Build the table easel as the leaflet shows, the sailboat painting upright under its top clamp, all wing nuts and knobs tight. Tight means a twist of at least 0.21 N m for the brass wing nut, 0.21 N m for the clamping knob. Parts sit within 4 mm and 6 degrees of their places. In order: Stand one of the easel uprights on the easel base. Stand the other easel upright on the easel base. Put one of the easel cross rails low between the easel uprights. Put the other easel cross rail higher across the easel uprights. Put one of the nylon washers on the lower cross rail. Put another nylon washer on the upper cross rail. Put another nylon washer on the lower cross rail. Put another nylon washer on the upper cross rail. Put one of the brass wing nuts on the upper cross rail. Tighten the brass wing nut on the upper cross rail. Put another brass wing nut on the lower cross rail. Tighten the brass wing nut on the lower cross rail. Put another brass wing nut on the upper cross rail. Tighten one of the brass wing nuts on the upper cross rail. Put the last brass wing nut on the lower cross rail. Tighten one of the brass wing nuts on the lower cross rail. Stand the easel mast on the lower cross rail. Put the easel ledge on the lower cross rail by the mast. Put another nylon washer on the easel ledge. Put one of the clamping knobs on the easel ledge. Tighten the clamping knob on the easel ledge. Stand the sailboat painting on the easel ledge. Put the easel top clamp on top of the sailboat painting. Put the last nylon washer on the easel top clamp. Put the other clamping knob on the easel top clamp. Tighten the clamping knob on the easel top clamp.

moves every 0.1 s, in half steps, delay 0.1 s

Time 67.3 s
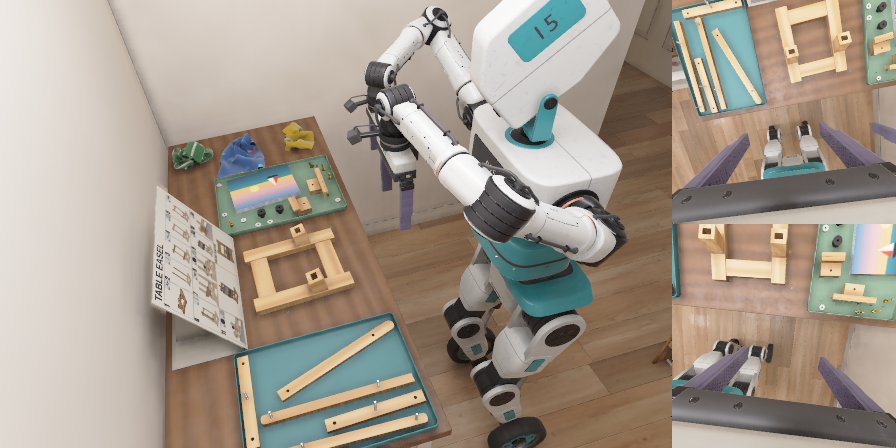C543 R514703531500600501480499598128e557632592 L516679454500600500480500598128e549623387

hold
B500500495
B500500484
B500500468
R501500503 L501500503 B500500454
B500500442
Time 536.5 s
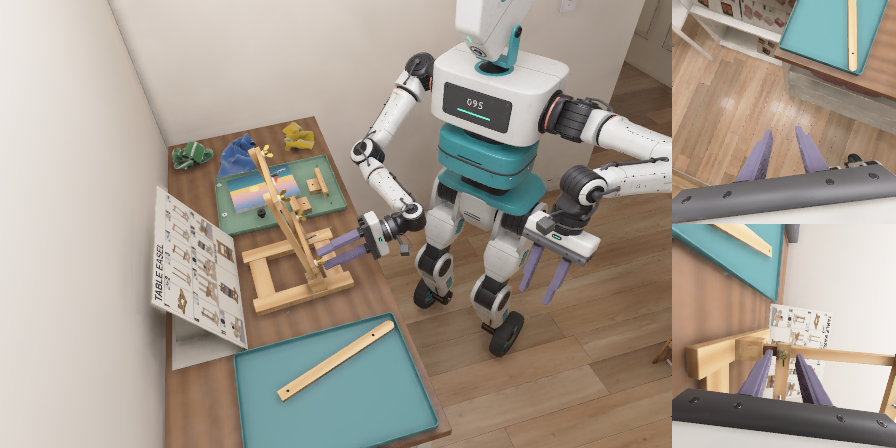C543 R467727461407521471482402490042e504710550 L586708408481596482431500572042e670655442

R500500500598478527500
R500500500596478526500e481458488
R500500500596478526500
R500500500598476527500
R501500498598476527500
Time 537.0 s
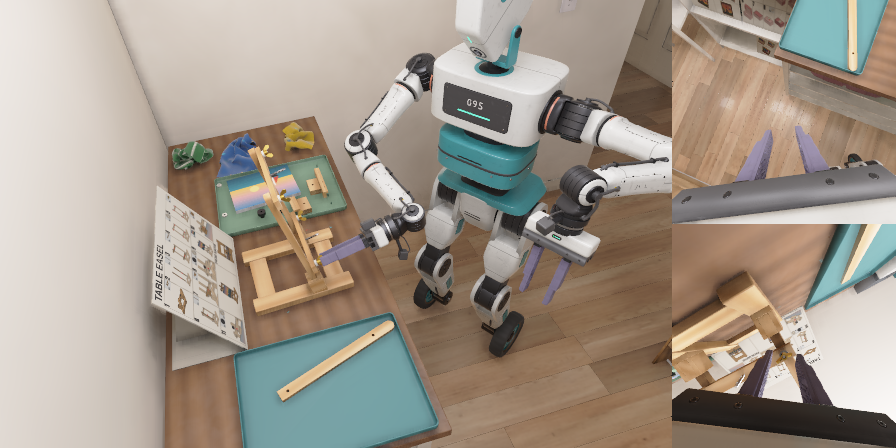C543 R467727461407521471515449415042e500699547 L586708408481596482431500572042e670656442

R500500500596478526500
R500500500596478526500
R501500498596478526500
R501500498596476526500e500454482
R500500500598476527500
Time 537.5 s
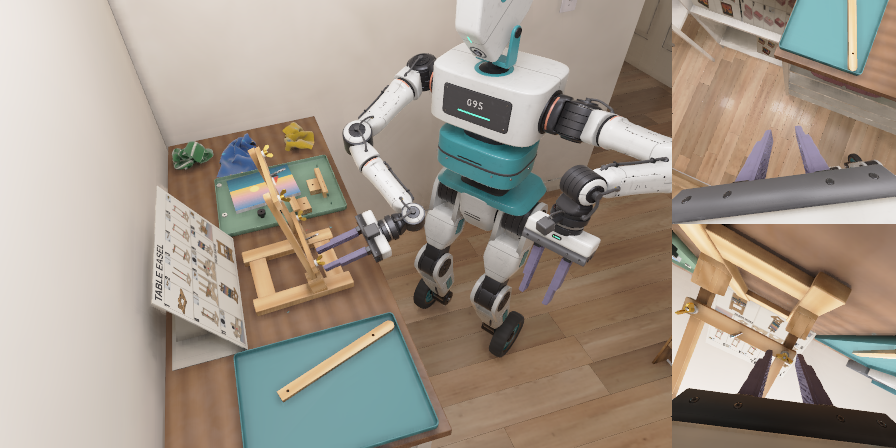C543 R468727460407522471536541416042e498689543 L586708408481596482431500572042e670656442

R499500502597478529500
R500500500596478526500
R501500498596478526500
R500500500579482522500
R500500500541490512500
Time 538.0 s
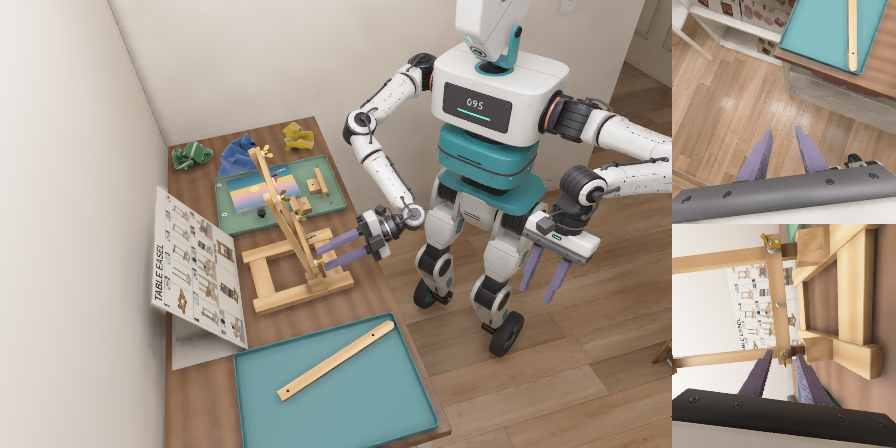C543 R468727460407522471526596492042e500678539 L586708408481596482431500572042e670656442

hold
hold
R500500500499502497496
hold
R500500500500500500500
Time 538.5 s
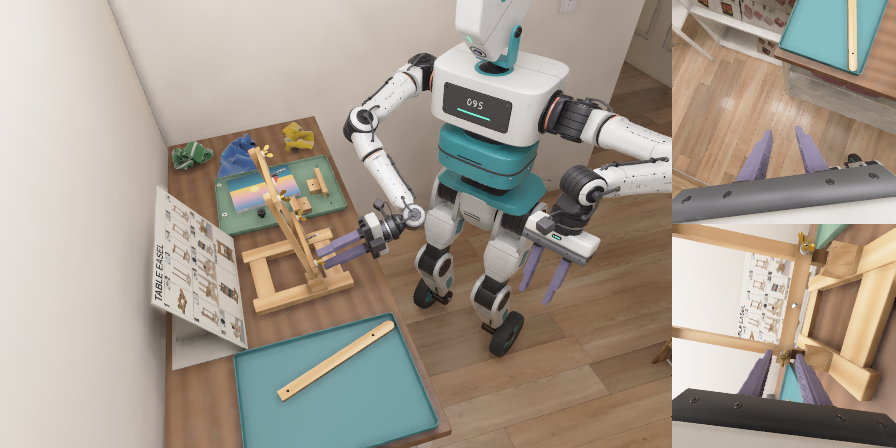C543 R468727460407523472521597511042e500676538 L586708408481596482431500572042e670656442

hold
hold
R500500500500500500496
hold
R500500500500500500496
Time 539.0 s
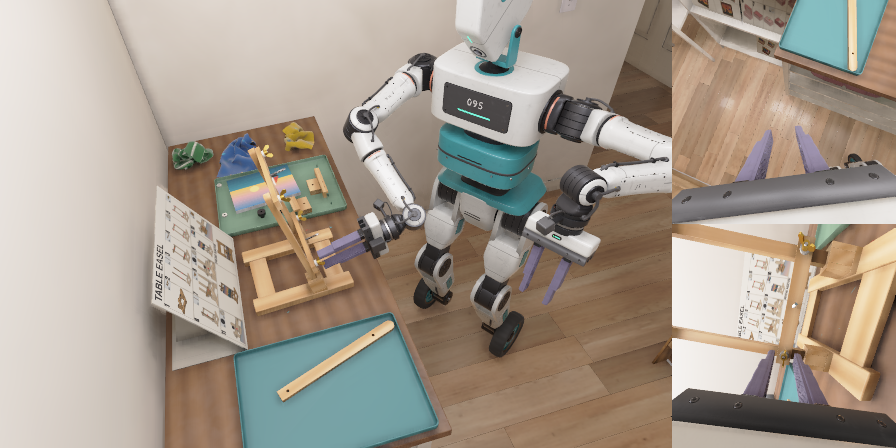C543 R468727460407523472521597511034e500676538 L586708408481596482431500572042e670656442

hold
R500500500500500500496
hold
R500500500500500500496
hold
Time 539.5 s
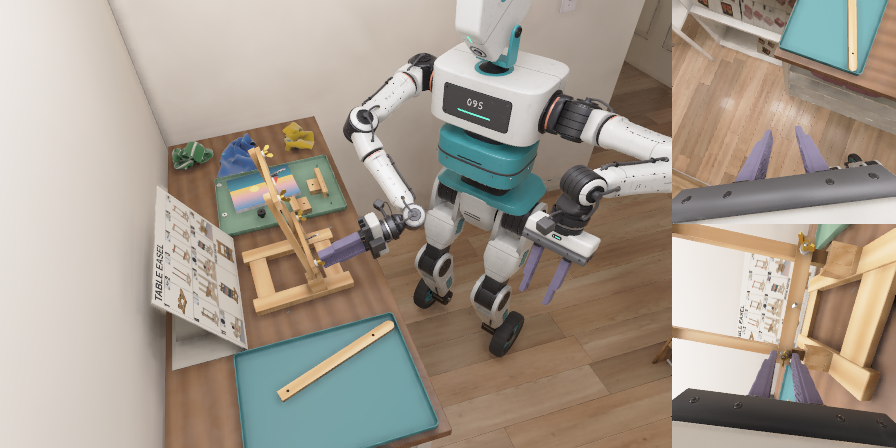C543 R468727460407523472521597511026e500676538 L586708408481596482431500572042e670656442

R500500500500500500496
hold
R500500500500500500496
hold
R500500500500500500496
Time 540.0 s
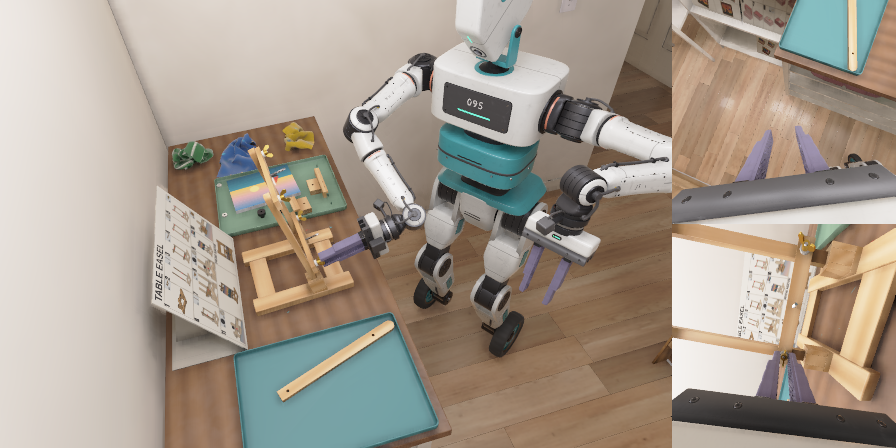C543 R468727460407523472521597511014e500676538 L586708408481596482431500572042e670656442

hold
R500500500500500500497
hold
R500500500500500500497
hold
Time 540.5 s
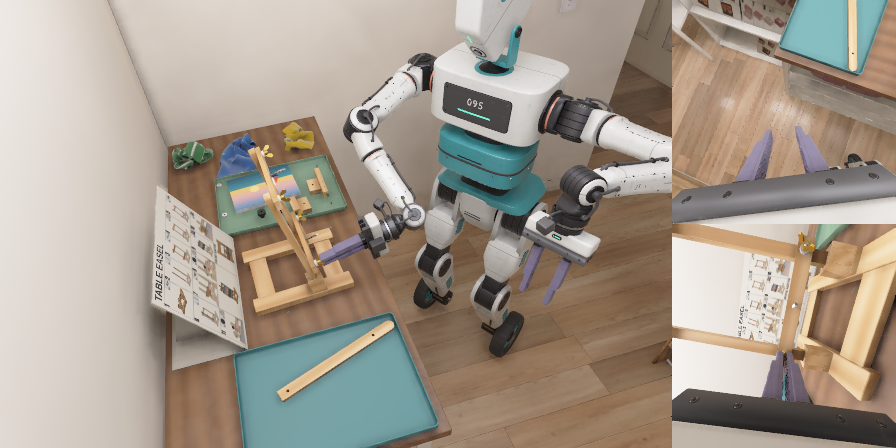C543 R468727460407523472521597511005e500676538 L586708408481596482431500572042e670656442

hold
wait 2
R500500500459510488506
R500500500418520476500
R502498501402522473500
R502498501402522473500
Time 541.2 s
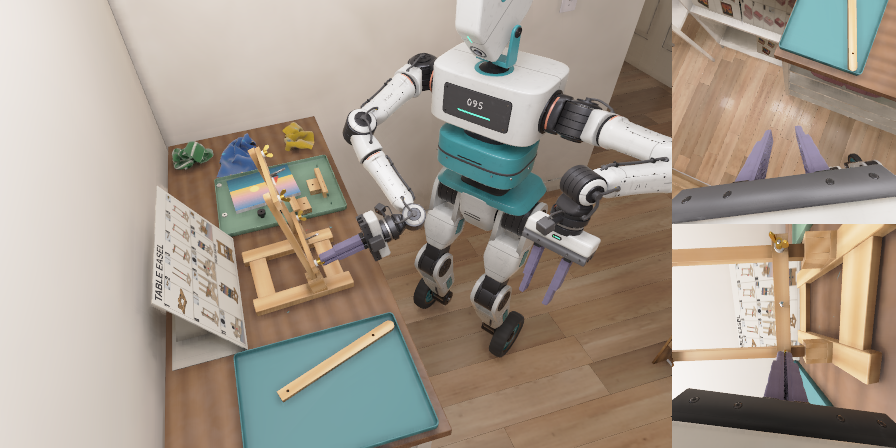C543 R468727460407523472529593480002e499679539 L586708408481596482431500572042e670656442

R500498500402522473500
R500498500404524474500e498534513
R500498500404524474500
R500498500402522473500
R502498501402522473500
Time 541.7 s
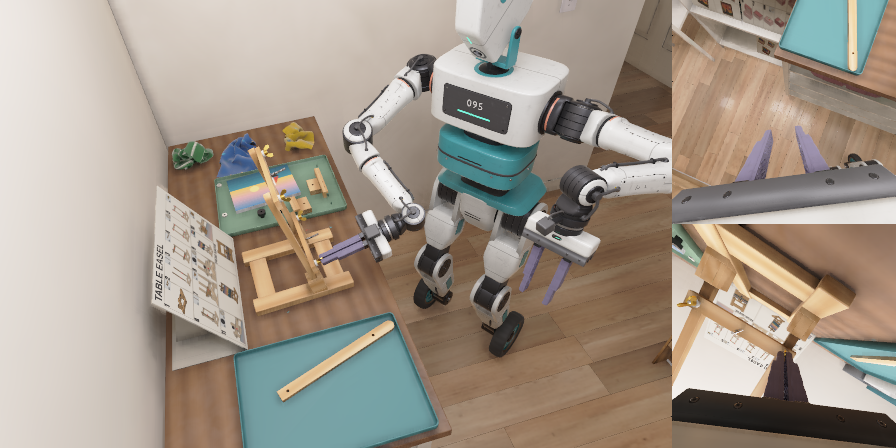C543 R468727460407523471535530411002e498690543 L586708408481596482431500572042e670656442

R502498501404524474500
R502498501404524474500
R502500501402522473500
R502500501402522473500e514534512
R502500501403524471500
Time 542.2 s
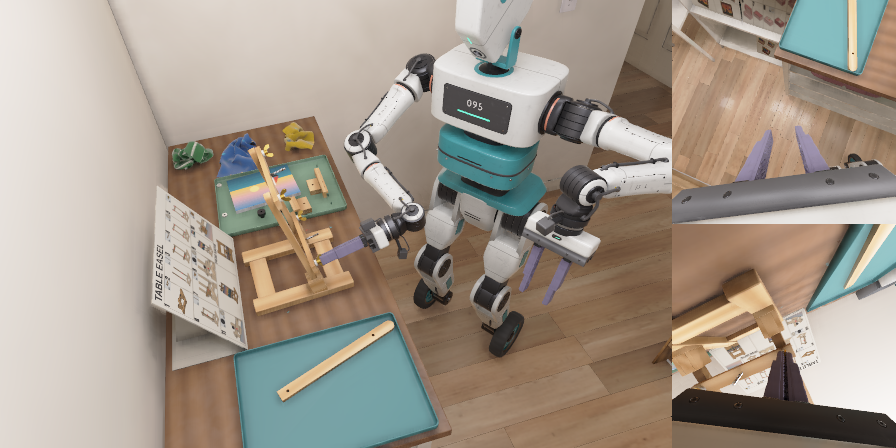C543 R467727461407522470511439422002e500702548 L586708408481596482431500572042e670656442

R502500501403524471500
R502500501404524474500
R502500501404524474500
R502500501403522471500
R501500503403522471500e521528508
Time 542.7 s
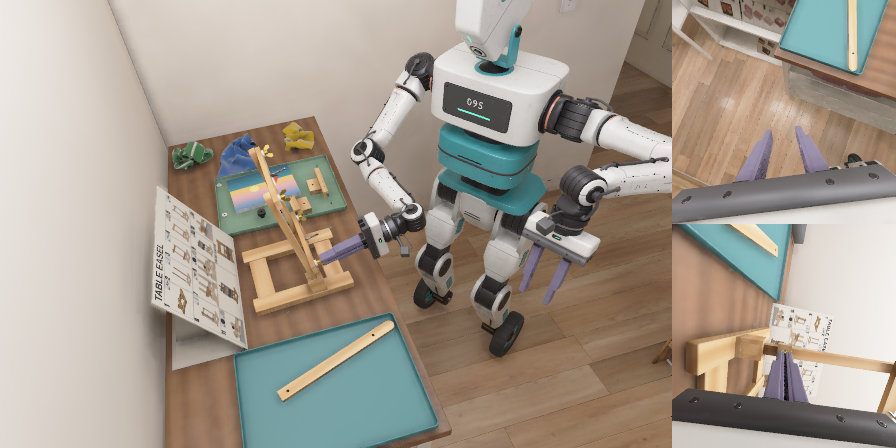C543 R467727461407521471478403502002e506711551 L586708408481596482431500572042e670655442

R501500503403524471500
R501500503404524474500
R501500503404524474500
R502500501403524471500e526526502
R502500501408522474500
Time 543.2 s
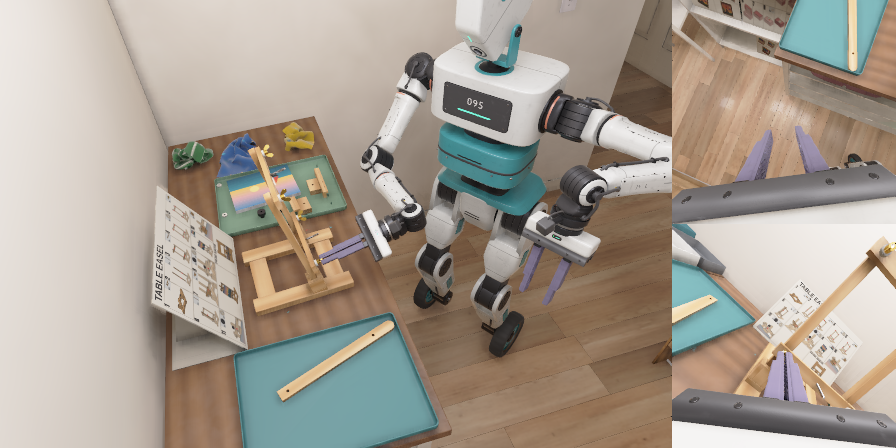C543 R468727460406521472465452581002e513720553 L586708408481596482431500572042e670655442

R502500501444514483500
R502500501480504495500
hold
hold
R500500500461510489500
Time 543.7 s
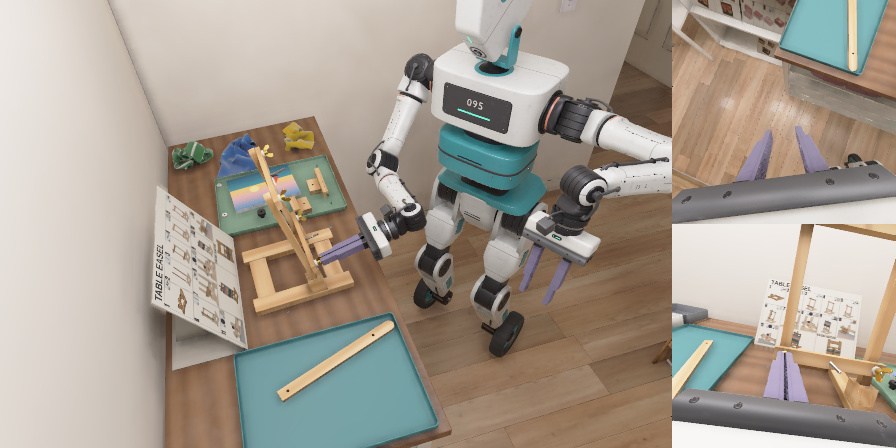C543 R468727460406522472471497596002e516723553 L586708408481596482431500572042e670656442

R500500500420520477500
R502500501404522472500e529516501
R502500501410520475500
R502500501443514485500
hold
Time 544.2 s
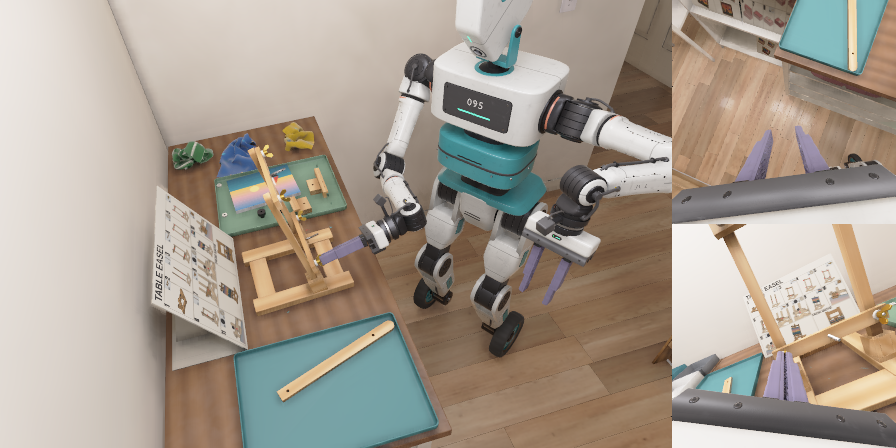C543 R468727460407522472490559580002e522726553 L586708408481596482431500572042e670655442

hold
R502500501500500500500
R502500501495502497500
R502500501459510488500
R502502501421518478500
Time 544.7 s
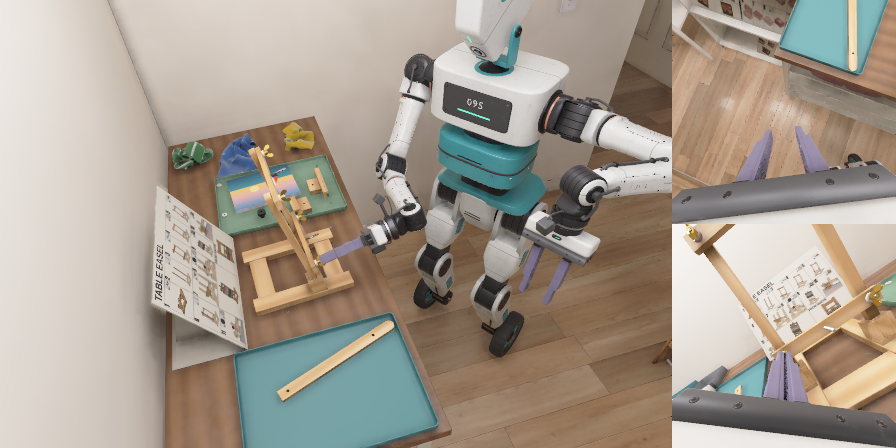C543 R468727460407522472494567574002e524727553 L586708408481596482431500572042e670655442

R500502500406522473500e528512498
R500500500411522473500
R500502500444514483500
hold
hold
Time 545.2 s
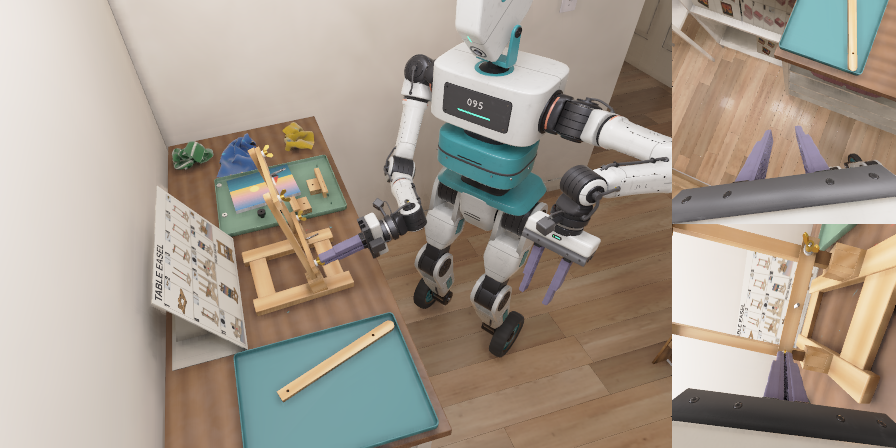C543 R468727460407523472520597512002e530729553 L586708408481596482431500572042e670656442

R502500501500500500500
hold
R500500500
hold
hold
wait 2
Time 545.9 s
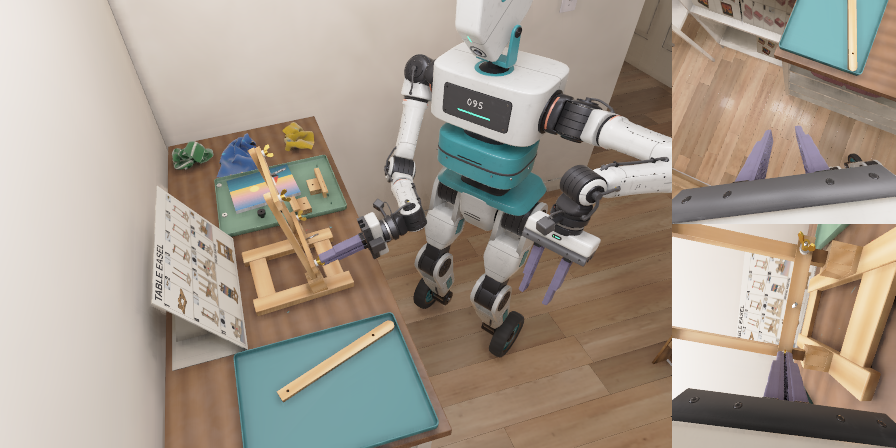C543 R468727460407523472521597511002e530730553 L586708408481596482431500572042e670656442

hold
R500500500500500500540
hold
hold
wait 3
R500500500504498502500
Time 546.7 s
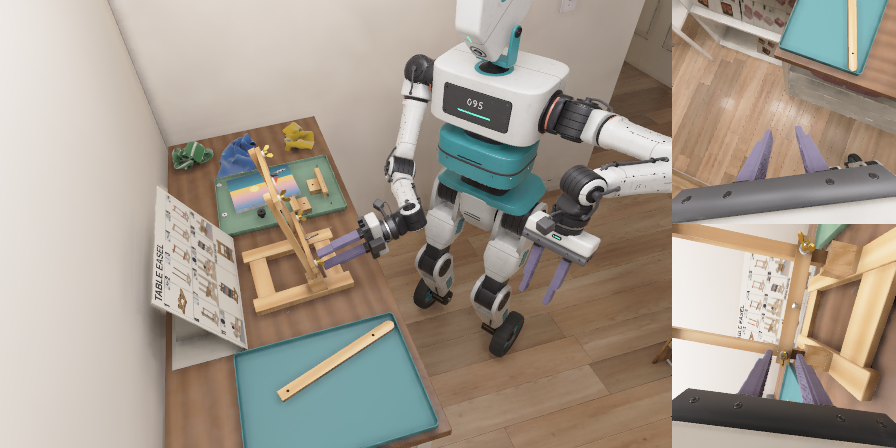C543 R468727460407523472521597511042e530730553 L586708408481596482431500572042e670656442

R502500501537492512500
R502500501574484522500e472490502
R501500498594478527500
R498500499598476527500
R500500500598478527500
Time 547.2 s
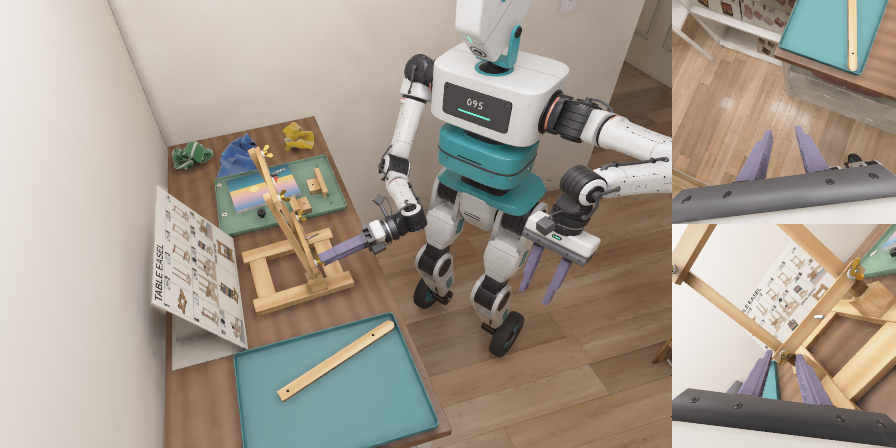C543 R468728460407522472500578562042e526728553 L586708408481596482431500572042e670656442

R500498500596478526500e467480499
R500500500596478526500
R497500501598478527500
R500500500598478527500
R500500500598478527500e466474496
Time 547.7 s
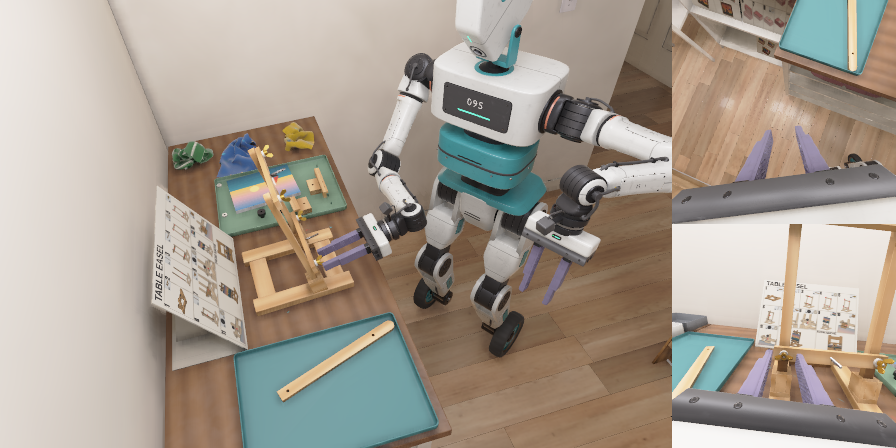C543 R468728460406522472471495596042e517723553 L586708408481596482431500572042e670655442

R500500500596476526500
R498500499596476526500
R500500500598478527500
R497500501597478529500
R498500499596478528500e472464493
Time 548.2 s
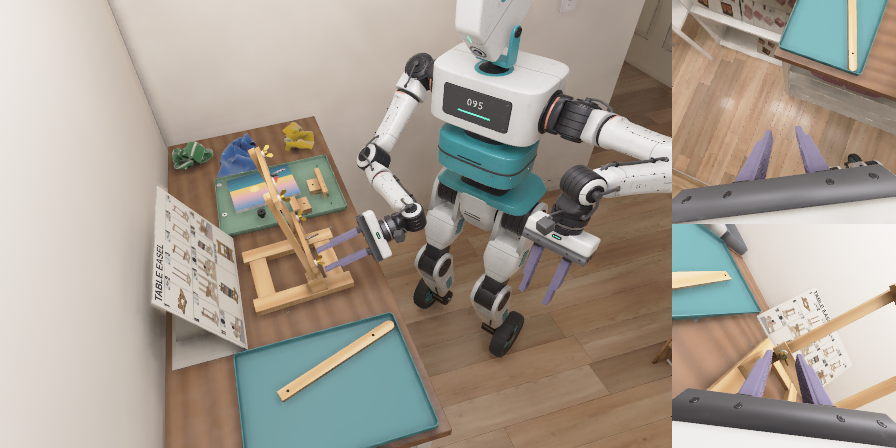C543 R467727461406521472468416544042e509716552 L586708408481596482431500572042e670656442

R500500500596478526500
R500500500598478527500
R501500498598476527500
R500498500598478527500
R499500502596478526500
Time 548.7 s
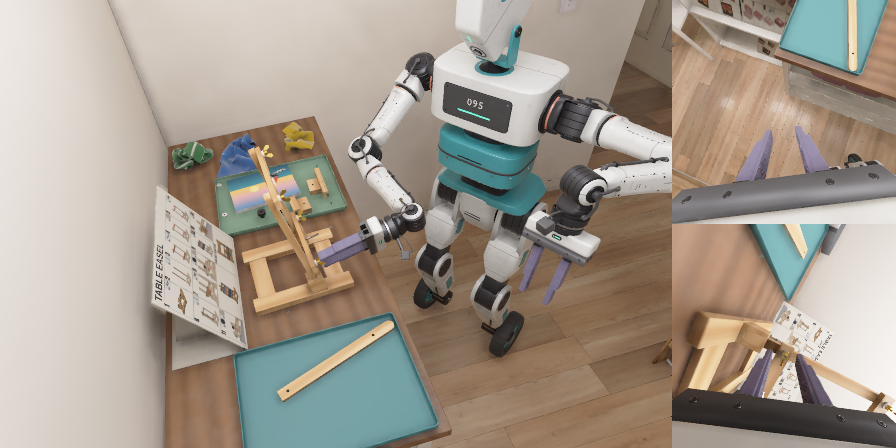C543 R467727461407521471495412454042e503707550 L586708408481596482431500572042e670655442

R500500500596476526500e481458488
R500500500597476529500
R500500500597478529500
R500500500596478526500
R500500500596478526500
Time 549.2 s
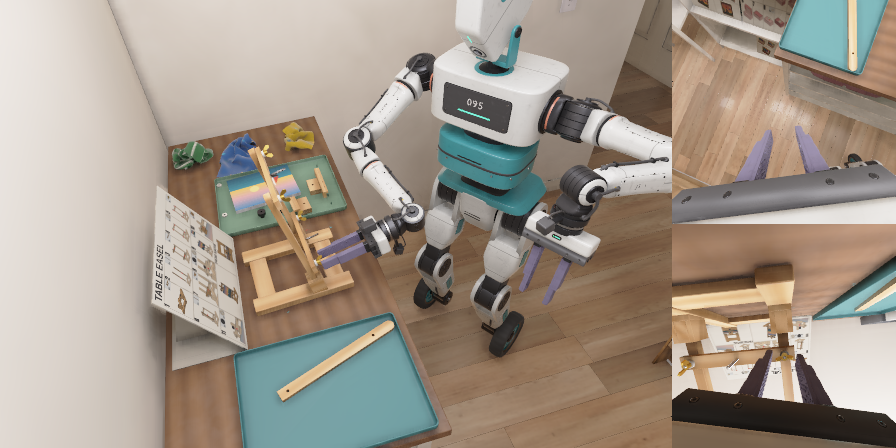C543 R467727461407521471527485405042e499697546 L586708408481596482431500572042e670656442

R500500500596478526500
R501500498598478527500e500454482
R501500498598478527500
R500502500596478526500
R500502500596478526500
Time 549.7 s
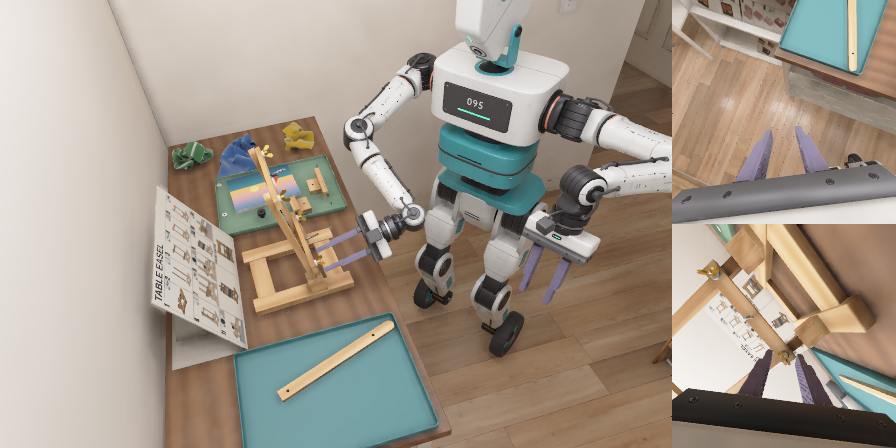C543 R467727460407522471535572441042e499685542 L586708408481596482431500572042e670655442

R501500498596476526500
R500498500593478525500
R499500502562486515500
R500500500
R500500500504500502500
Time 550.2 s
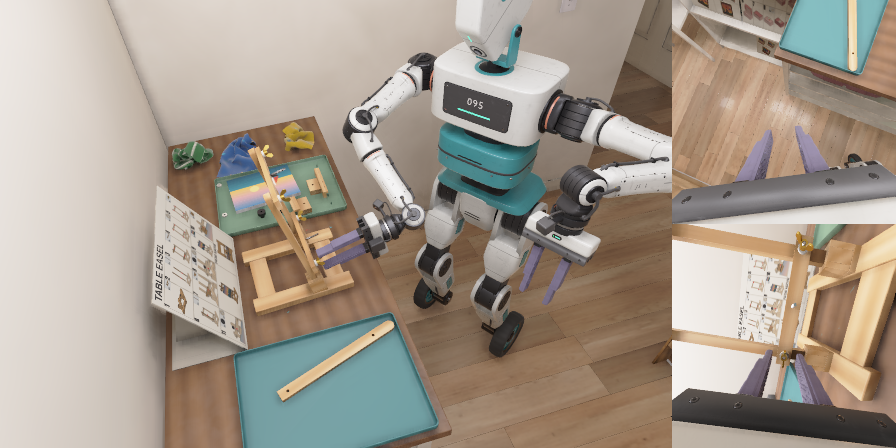C543 R467727460407523471521597511042e500676538 L586708408481596482431500572042e670655442

R500500500500500500496
hold
hold
hold
R500500500500500500496
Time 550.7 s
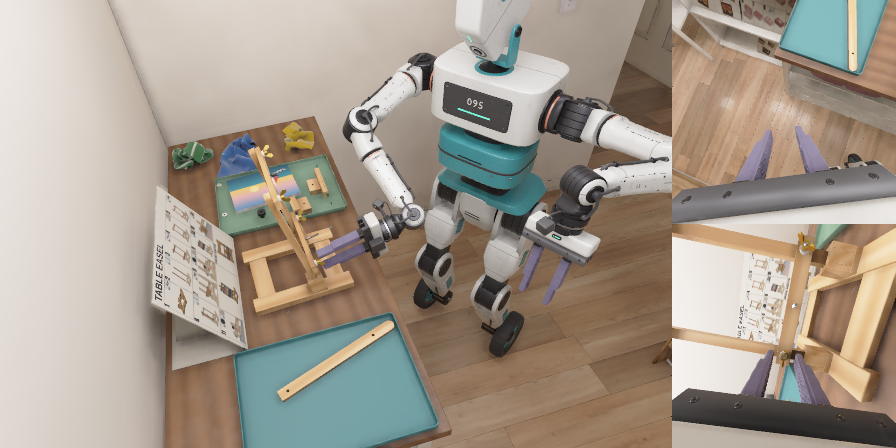C543 R467727460407523471521597511038e500676538 L586708408481596482431500572042e670655442

hold
R500500500500500500496
hold
R500500500500500500496
hold
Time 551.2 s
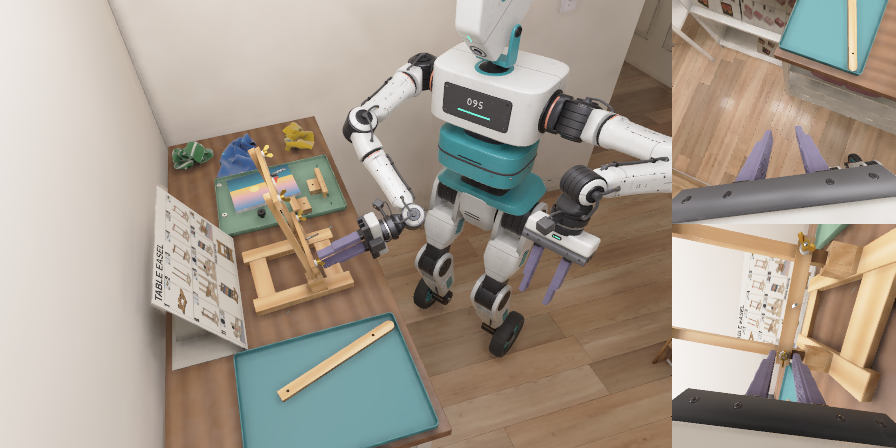C543 R467727460407523471521597511026e500676538 L586708408481596482431500572042e670655442

R500500500500500500496
hold
R500500500500500500496
hold
R500500500500500500496
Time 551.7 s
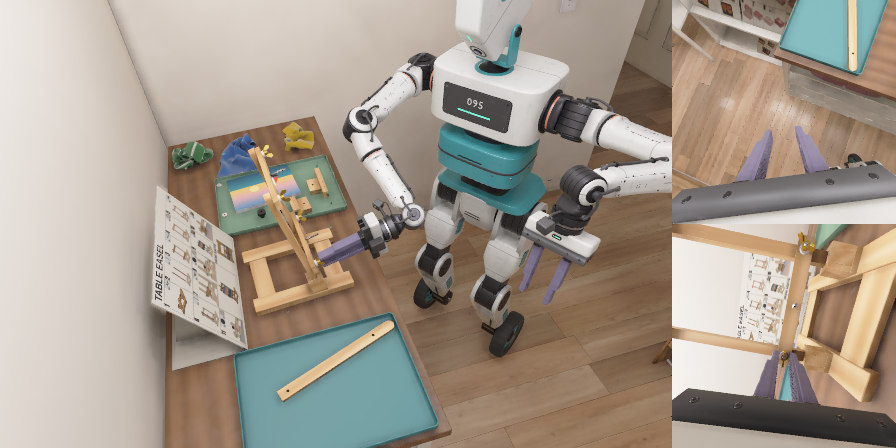C543 R467727460407523471521597511018e500676538 L586708408481596482431500572042e670655442

hold
R500500500500500500496
hold
R500500500500500500497
hold
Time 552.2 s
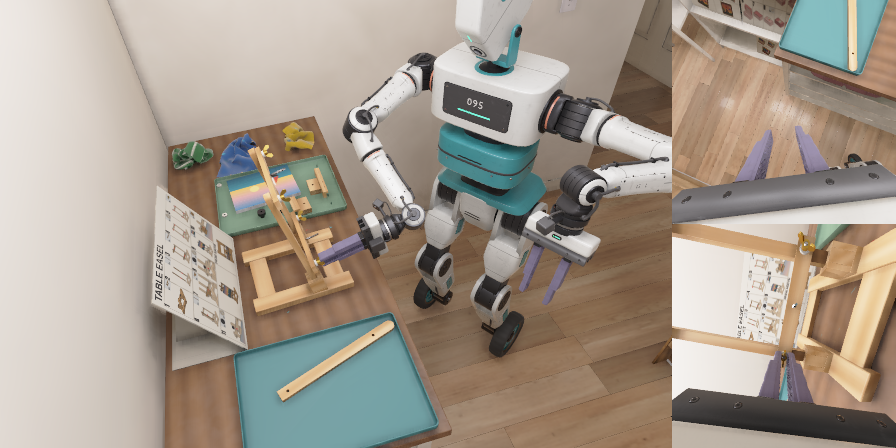C543 R467727460407523471521597511005e500676538 L586708408481596482431500572042e670655442

R500500500500500500497
hold
hold
hold
hold
R500500500500500500506
R501500498
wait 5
R501502498459510488500
R503502499418520476500
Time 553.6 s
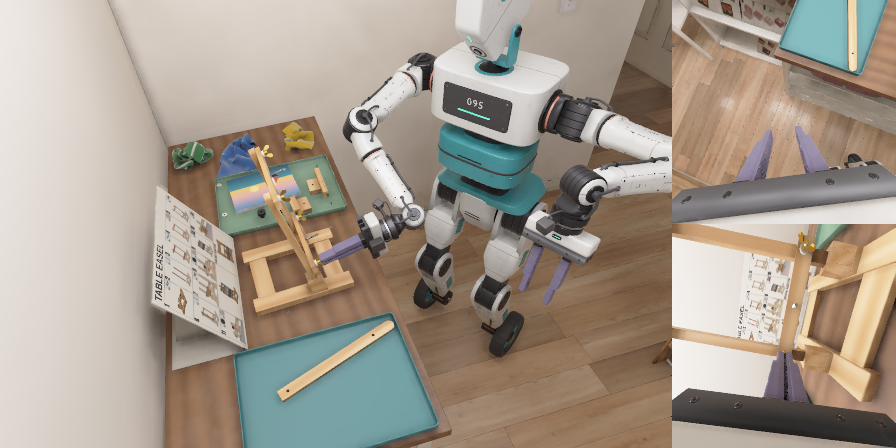C543 R467727460407523472521597511002e500676538 L586708408481596482431500572042e670655442

R503500499403522471500
R501500498402522473500
R501500498402524473500e499536511
R501500498402524473500
R501500498403522471500
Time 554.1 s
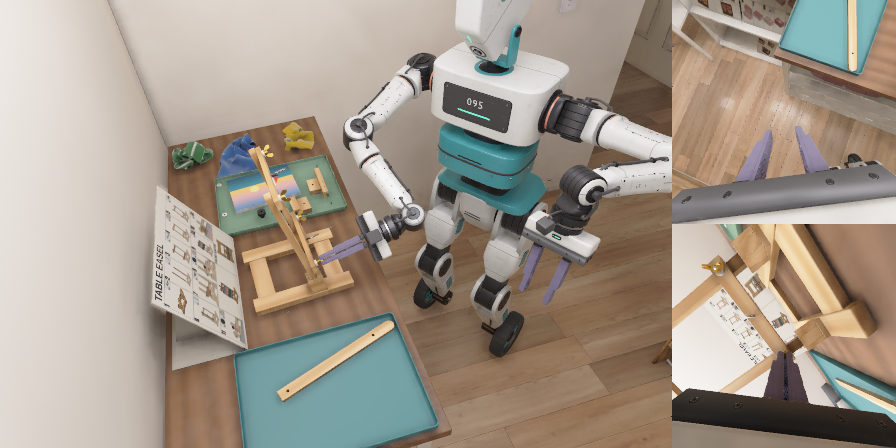C543 R467727460407523471537563431002e498686542 L586708408481596482431500572042e670656442

R501500498403522471500
R501500498402522473500
R501500498404522474500
R501500498404522474500
R501500498410522475500
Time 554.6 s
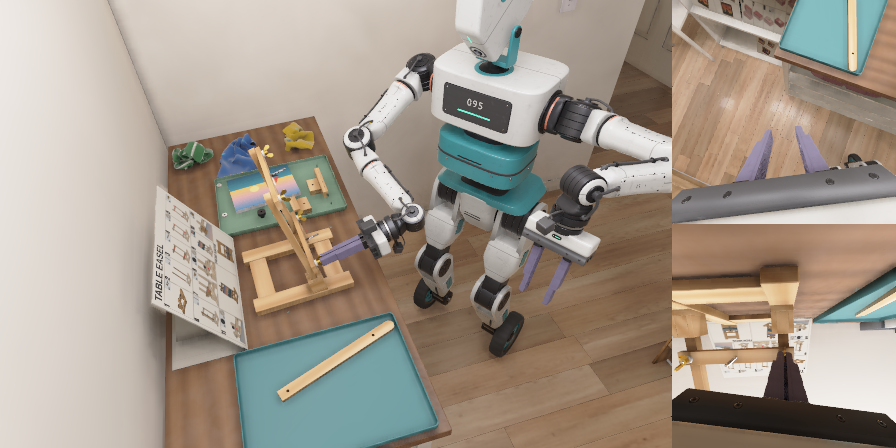C543 R467727460407522470523473407002e499697546 L586708408481596482431500572042e670656442

R500500500443514485500
hold
hold
R500500500500500500500
R500500500493502496500
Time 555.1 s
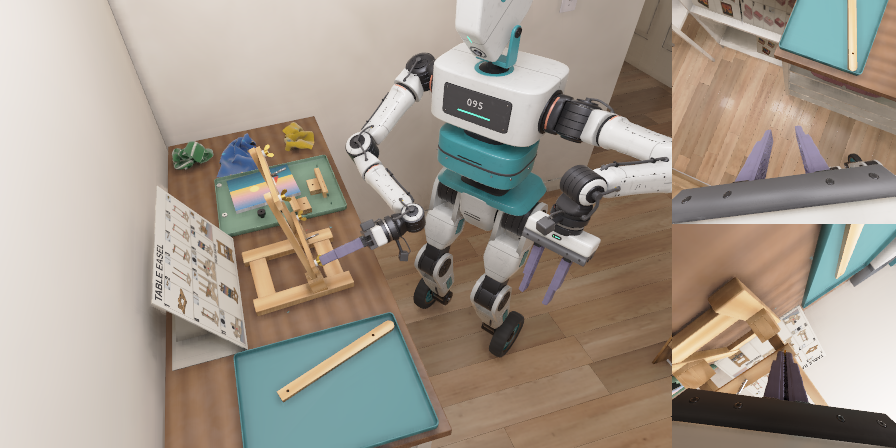C543 R467727460407521471508434426002e501703548 L586708408481596482431500572042e670656442

R500500500459510488500e505508503
R500500500423518479500
R500500500406522473500
R502500501410522475500
R502500501443514485500
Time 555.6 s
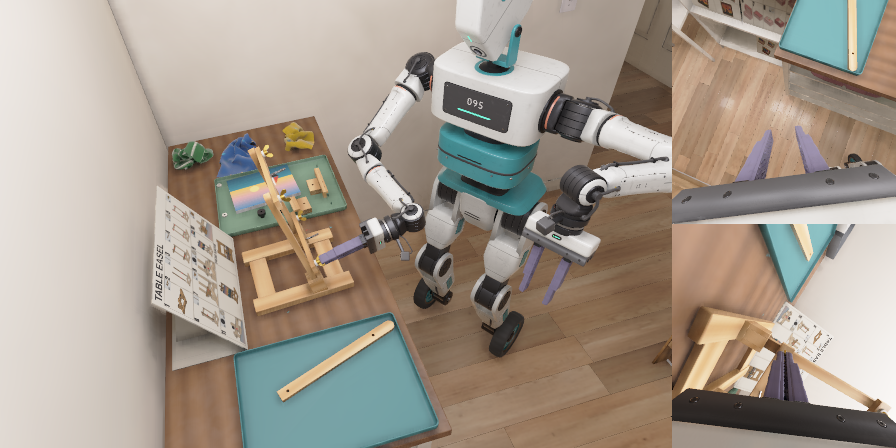C543 R467727460407521471490407465002e503707549 L586708408481596482431500572042e670655442

hold
hold
hold
R499500502460510486500
R501500503419520475500
